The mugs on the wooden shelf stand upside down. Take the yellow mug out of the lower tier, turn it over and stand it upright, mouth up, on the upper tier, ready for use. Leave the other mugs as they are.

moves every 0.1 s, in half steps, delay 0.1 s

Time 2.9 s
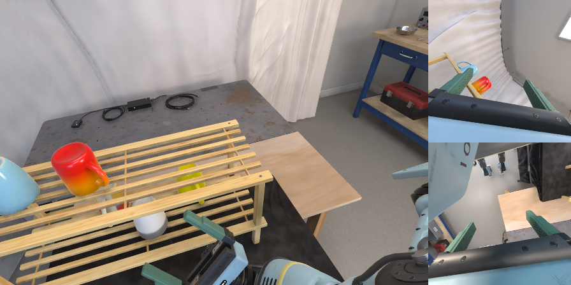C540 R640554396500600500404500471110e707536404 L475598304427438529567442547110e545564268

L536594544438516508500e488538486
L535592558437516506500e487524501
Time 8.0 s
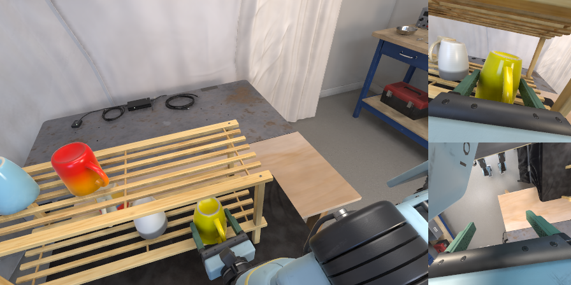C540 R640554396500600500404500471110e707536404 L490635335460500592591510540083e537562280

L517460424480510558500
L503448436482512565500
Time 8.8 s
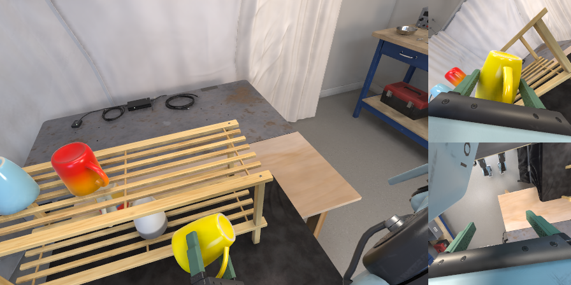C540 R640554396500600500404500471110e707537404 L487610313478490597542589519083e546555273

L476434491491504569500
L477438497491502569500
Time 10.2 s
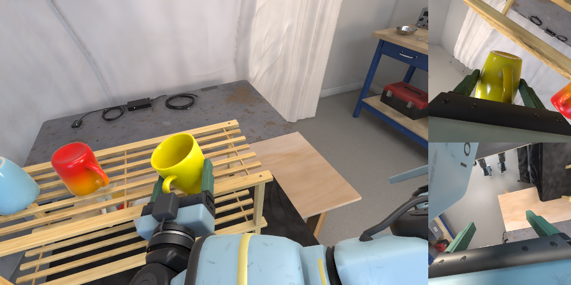C540 R640554396500600500404500471110e707536404 L482583338507500600403523507083e549551275

L526512566502506540500
L520514555501504527500
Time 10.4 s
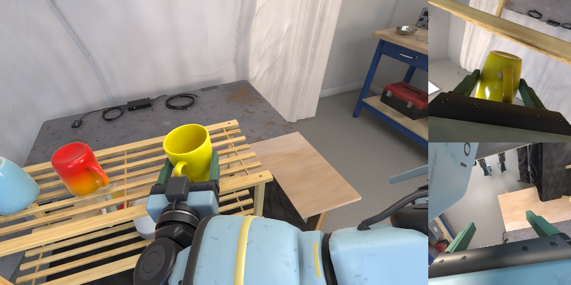C540 R640554396500600500404500471110e707536404 L485584345509500600401507509083e548552275

L513514543502502515500
L508510523
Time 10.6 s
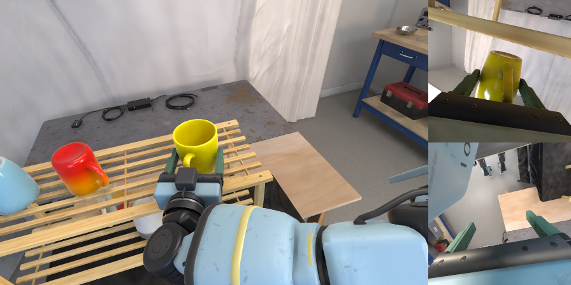C540 R640554396500600500404500471110e707536404 L487586350510500600400500510083e548552275

hold
L500498500
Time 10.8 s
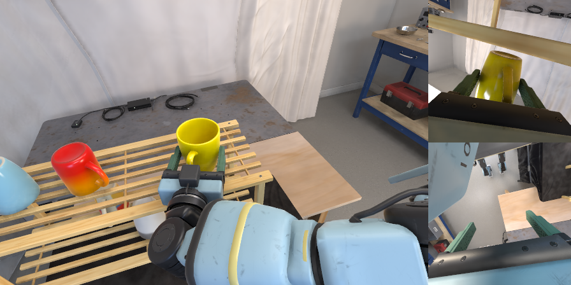C540 R640554396500600500404500471110e707536404 L487587351510500599401500510083e547552275

L500498500
L500502500
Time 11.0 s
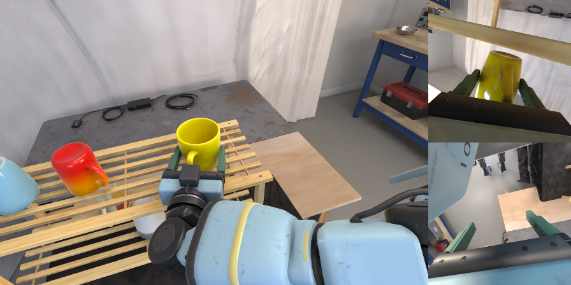C540 R640554396500600500404500471110e707536404 L487587351510500599401500510083e547552275

L500512500
L500520500
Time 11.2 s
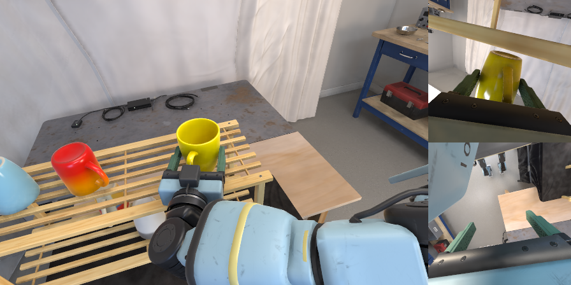C540 R640554396500600500404500471110e707536404 L487587351510500599401500510083e547552275

L500520500
L500512500
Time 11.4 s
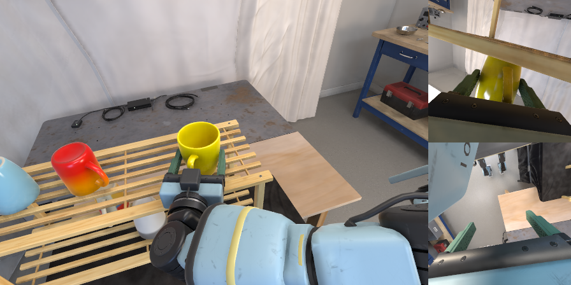C540 R640554396500600500404500471110e707537404 L487590351510500599401500510083e546554275

L502506499
hold
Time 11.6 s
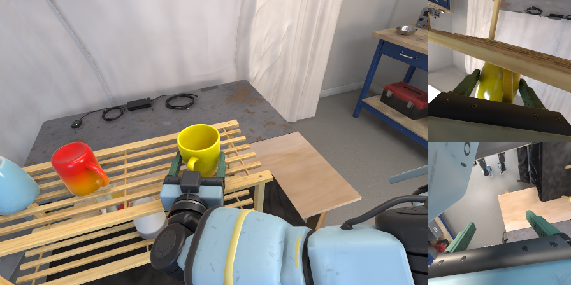C540 R640554396500600500404500471110e707536404 L487591351510500599401500510083e546554275

hold
L500502500
L500502500500500500527
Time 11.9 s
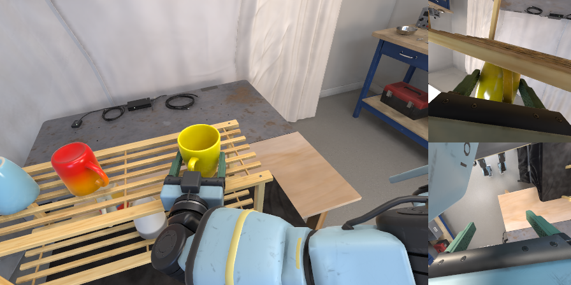C540 R640554396500600500404500471110e707536404 L487591351510500599401500510083e546554275

hold
hold
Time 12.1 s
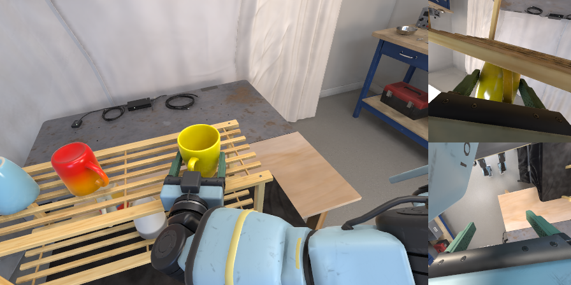C540 R640554396500600500404500471110e707537404 L487591351510500599401500510097e546554275

hold
L501500497
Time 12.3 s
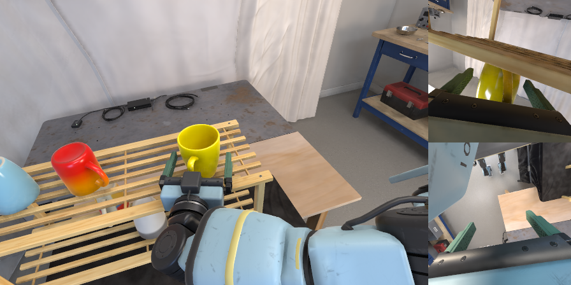C540 R640554396500600500404500471110e707537404 L487591351510500599401500510110e546554275

L498498480
L496496456
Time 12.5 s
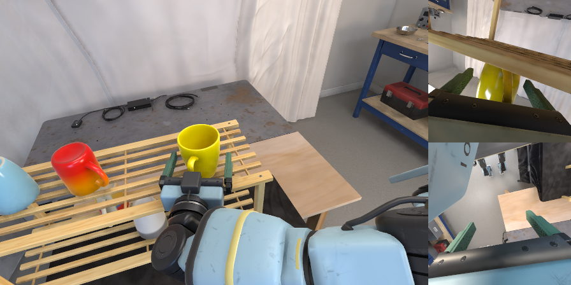C540 R640554396500600500404500471110e707537404 L487591351510500599401500510110e546554275

L493492431
L491492411
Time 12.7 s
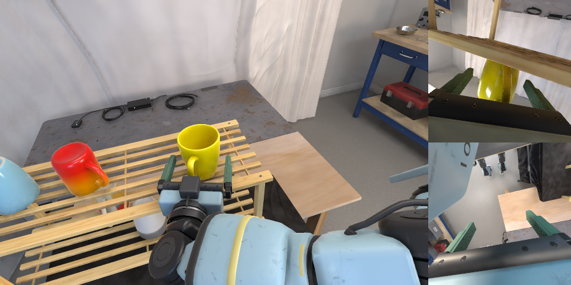C540 R640554396500600500404500471110e707537404 L486590345510500600400500510110e548554273

L490490406
L492490413
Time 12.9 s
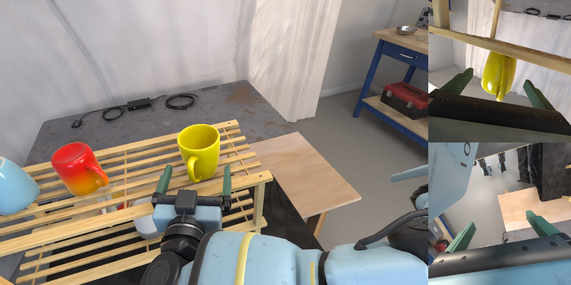C540 R640554396500600500404500471110e707537404 L485589335510500600400500510110e549555270

L494490432
L495494455
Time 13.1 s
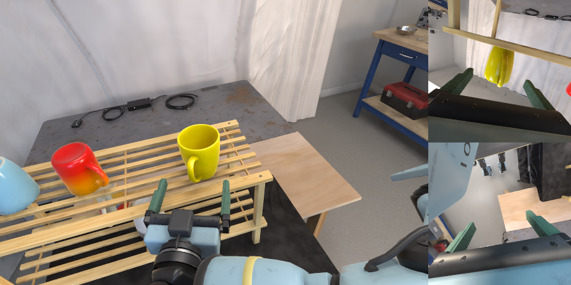C540 R640554396500600500404500471110e707537404 L485588328510500600400500510110e549556269

L497496479
hold
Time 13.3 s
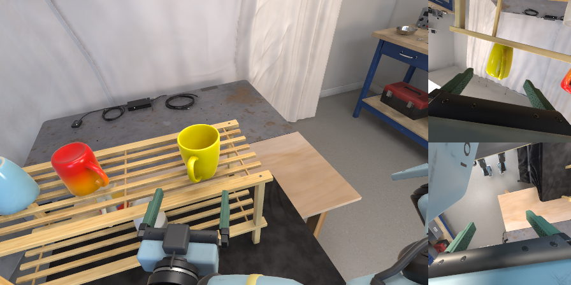C540 R640554396500600500404500471110e707537404 L484588322510500600400500510110e550557268

hold
hold
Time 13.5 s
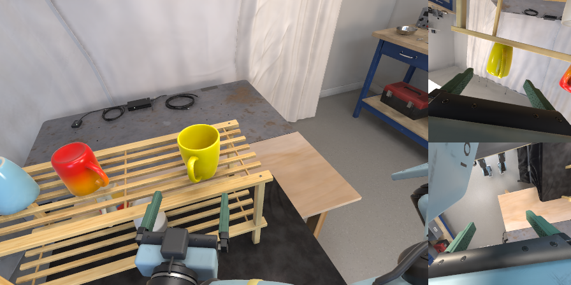C540 R640554396500600500404500471110e707537404 L484587321510500600400500510110e549557268

hold
hold
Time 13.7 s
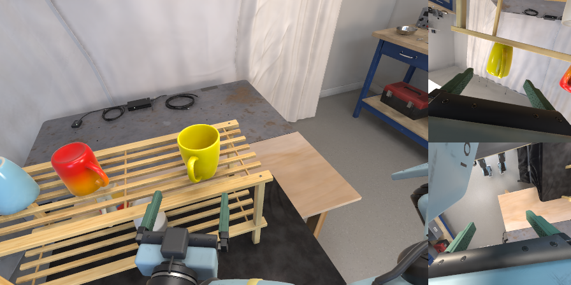C540 R640554396500600500404500471110e707537404 L484587321510500600400500510110e549557268

hold
hold
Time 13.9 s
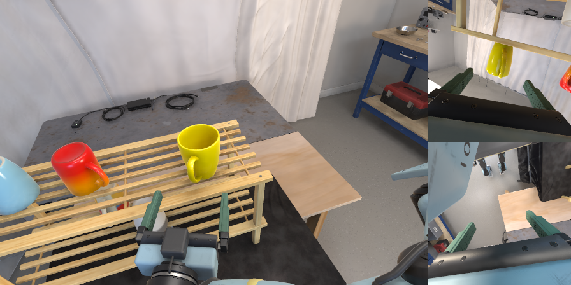C540 R640554396500600500404500471110e707537404 L484587321510500600400500510110e549557268

hold
hold
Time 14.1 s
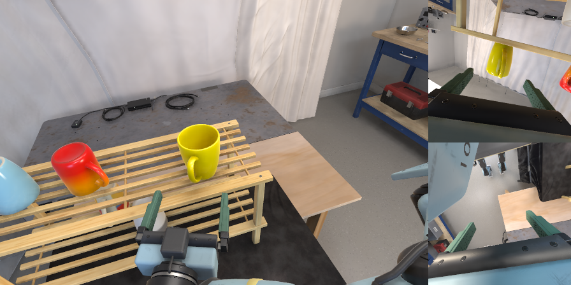C540 R640554396500600500404500471110e707536404 L484587321510500600400500510110e549557268

done
